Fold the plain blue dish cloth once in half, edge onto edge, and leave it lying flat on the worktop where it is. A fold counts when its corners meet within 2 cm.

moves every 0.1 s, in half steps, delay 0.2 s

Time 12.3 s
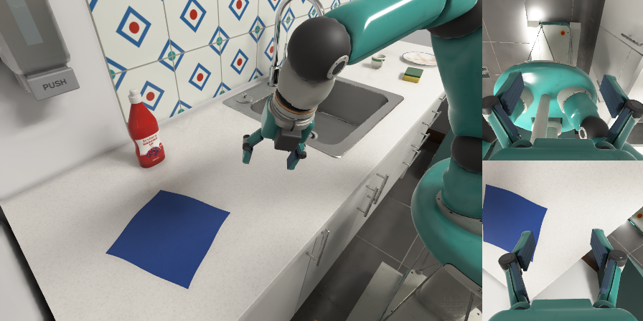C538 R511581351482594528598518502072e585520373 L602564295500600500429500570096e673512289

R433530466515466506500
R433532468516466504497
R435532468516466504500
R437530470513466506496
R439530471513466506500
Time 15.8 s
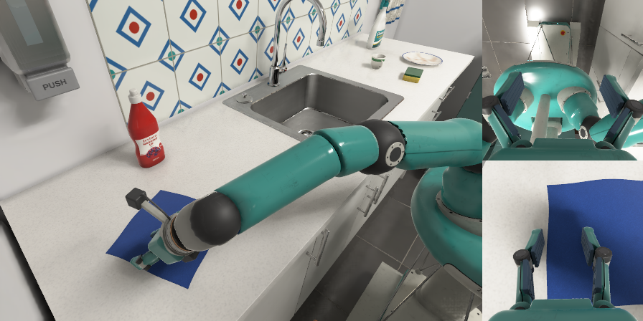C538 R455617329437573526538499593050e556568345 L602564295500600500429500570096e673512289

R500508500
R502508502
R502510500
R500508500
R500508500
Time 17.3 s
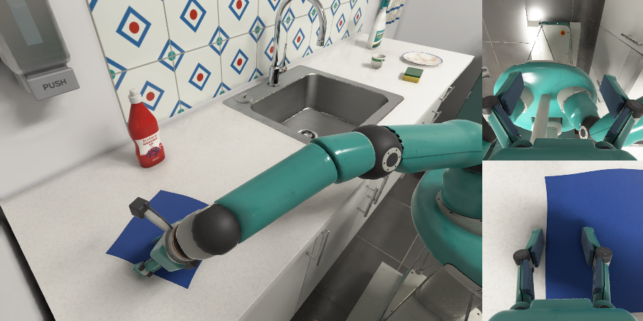C538 R455622329437573527538499592050e555570345 L602564295500600500429500570096e673512289

R504498504
R505500509500500500490
R505502513500500498490
R506502515500500498490
R506502515500500498490
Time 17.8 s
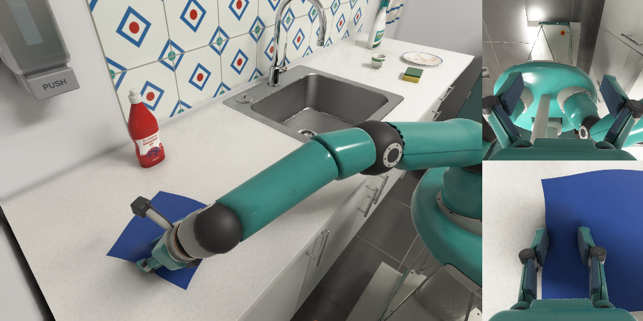C538 R455622329437573527538499592039e555568346 L602564295500600500429500570096e673512289

R506502515502500498479
R504502517
R504502515500502498491
R504502515500500500495
R506502515500500500495
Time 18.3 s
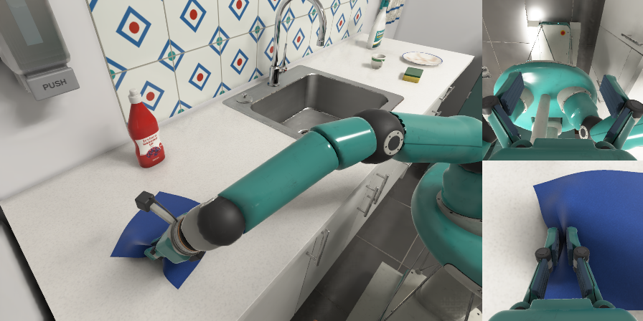C538 R456622332437573527538499592010e555564349 L602564295500600500429500570096e673512289

hold
hold
R500500502
hold
hold
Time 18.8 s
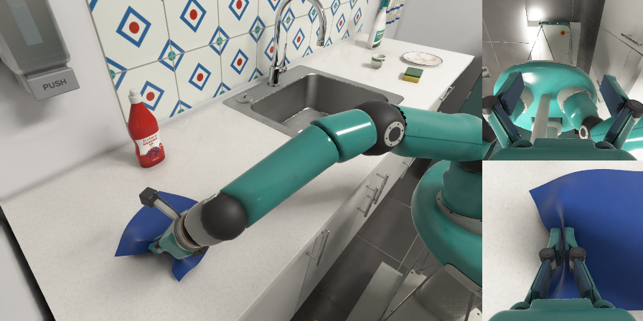C538 R457622334437573527538499592003e556562351 L602564295500600500429500570096e673512289

R501482506485500506500
R505466513472500513500
R508456519466500514500
R511460523466500512500
R513466530468500512500
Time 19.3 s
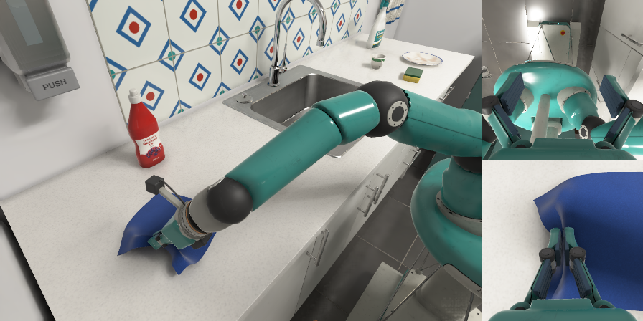C538 R458618336433572517538513592003e557555355 L602564295500600500429500570096e673512289

R514474534472498513500
R518480536475498511500
R518486538477500509500
R517494540479500508500
R517504540481500506500
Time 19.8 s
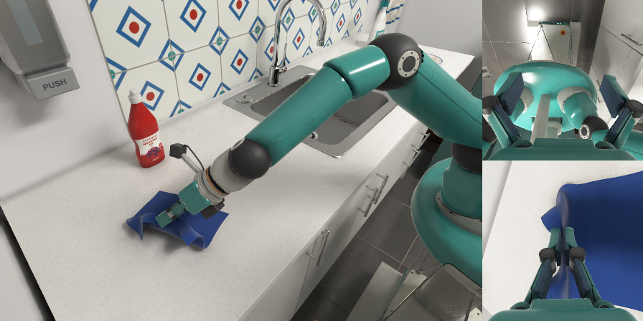C538 R461611345425566498534541584003e564541370 L602564295500600500429500570096e673512289

R516512536485500504500
R514516532489500505500
R513522528492500503500
R511528523492500503500
R506520517
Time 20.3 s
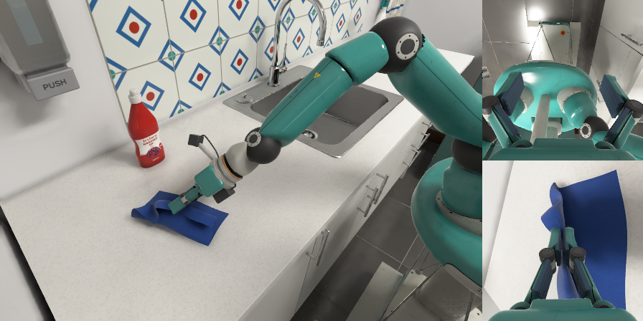C538 R465614354422561489532554578003e567537379 L602564295500600500429500570096e673512289

hold
R500498500
hold
hold
hold
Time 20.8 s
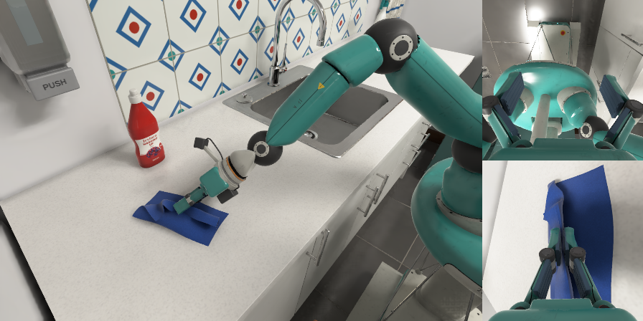C538 R467618357421560487531557576003e566538381 L602564295500600500429500570096e673512289

hold
hold
hold
R500496500506500497512
R500494500515500494500
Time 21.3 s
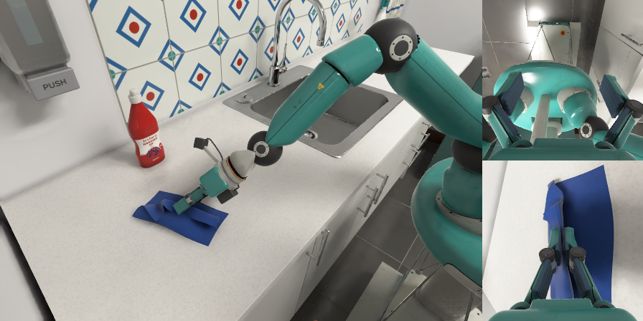C538 R466618357421560487531557576003e566538381 L602564295500600500429500570096e673512289

R500494498521500492527
R502496500523500491500
R502500502525500489537
R502502504527500489500
R504504504530500487523
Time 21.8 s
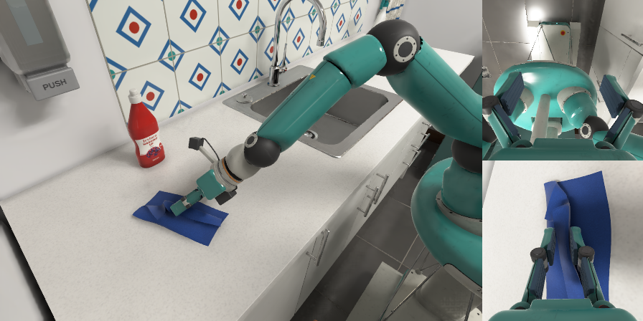C538 R466617357425567498534542584026e566538378 L602564295500600500429500570096e673512289

R503508508530500487500
R503510508527500489508
R503512510527500489500
R507510513525500489500
R509506523519500492500
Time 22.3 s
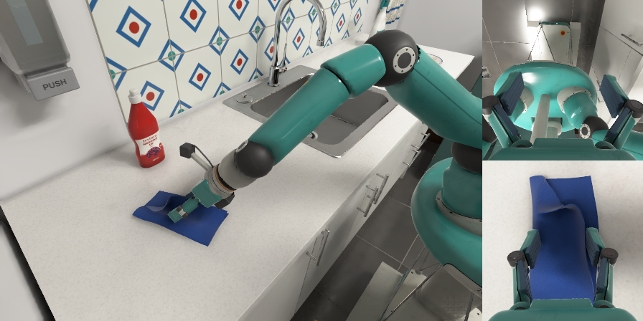C538 R467620359433572516537514592060e564541373 L602564295500600500429500570096e673512289

R512498532513500495500
R513488530
R511484525
R511484525
R513490528
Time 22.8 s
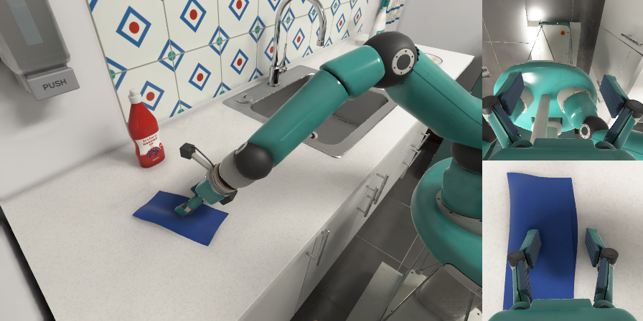C538 R469620365437573525538500593060e563541373 L602564295500600500429500570096e673512289

R512502532
R514510534
R514508536
R516496536
R516476534
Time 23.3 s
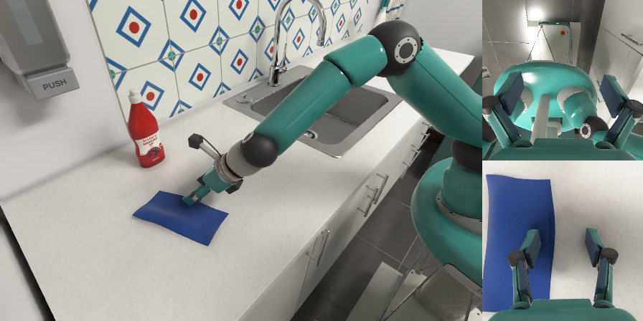C538 R473621373437573525538500593060e566538377 L602564295500600500429500570096e673512289

R513456528
R505440511
R500442498
R498466496
R500490500
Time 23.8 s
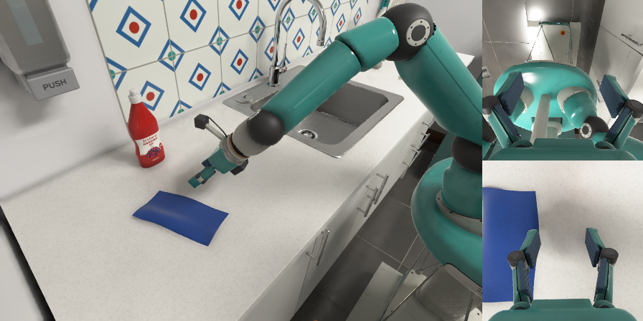C538 R475611379436573525538501593060e571532381 L602564295500600500429500570096e673512289

hold
hold
hold
R511468495500500500536
R523438491
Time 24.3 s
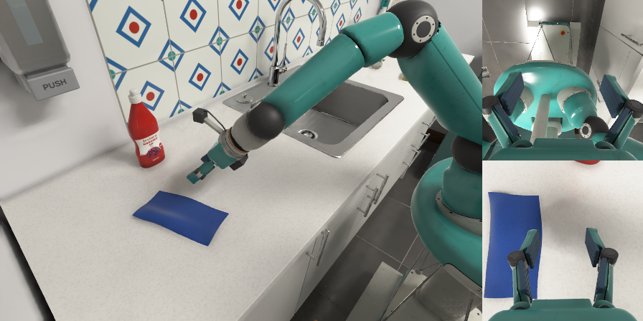C538 R475609379437573525538500593060e573531381 L602564295500600500429500570096e673512289

R542418483
R555416478
R553430480
R542450483
R523472491
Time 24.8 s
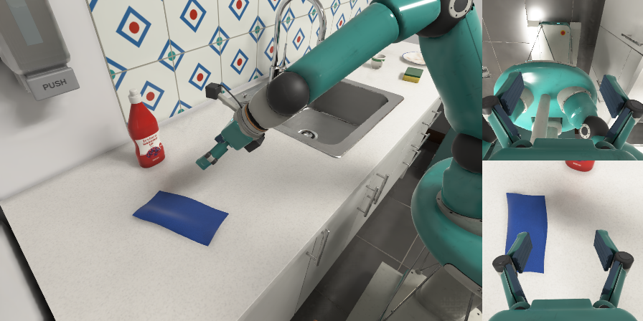C538 R485591375436573525538501593088e583522382 L602564295500600500429500570096e673512289

hold
hold
R500500500
hold
hold
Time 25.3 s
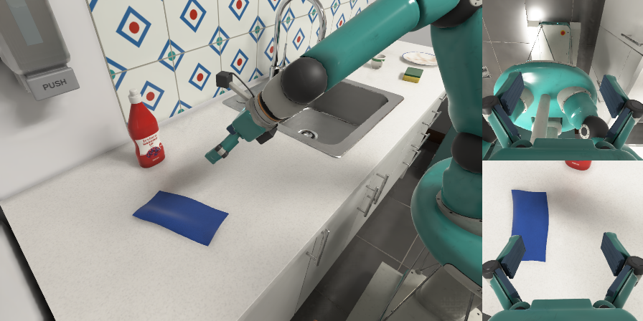C538 R489587373437573525538500593096e588519383 L602564295500600500429500570096e673512289

hold
hold
hold
hold
hold
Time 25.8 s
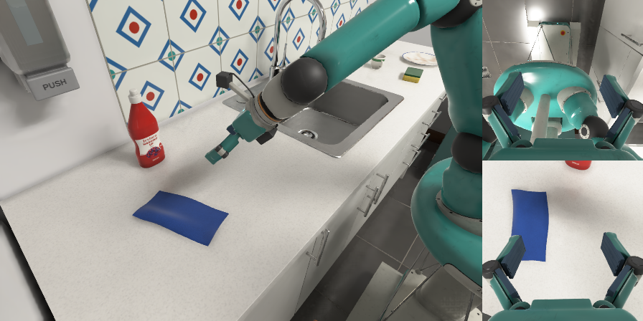C538 R489587373437573525538500593096e588519383 L602564295500600500429500570096e673512289

hold
hold
hold
hold
hold
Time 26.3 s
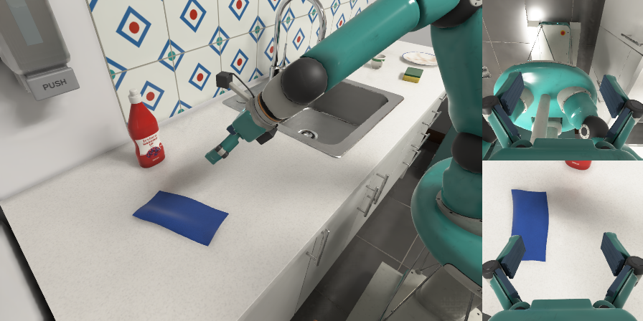C538 R489587373437573525538500593096e588519383 L602564295500600500429500570096e673512289

hold
